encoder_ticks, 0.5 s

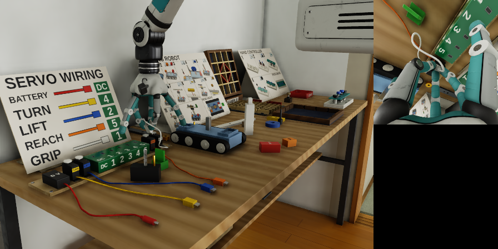R joints -13 63 77 2 40 18, 668 144 90, 0 2 -100, 99 -12 -1, 11, tips 0 -13 146, 96 -31 142, 10 13 147, -7 9 145, -95 -31 142. Torso joints 799. Base. Camera -129 661 342, 75 -61 -26, -64 -77 0
1903,2770,2921,2073,2499,2252,11,0,-13,146,96,-31,142,10,13,147,-7,9,145,-95,-31,142,799,0,0,2048

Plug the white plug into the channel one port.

1890,2791,2895,2082,2505,2058,0,0,-8,144,94,-30,142,6,8,144,-5,8,144,-95,-31,142,799,0,0,2048
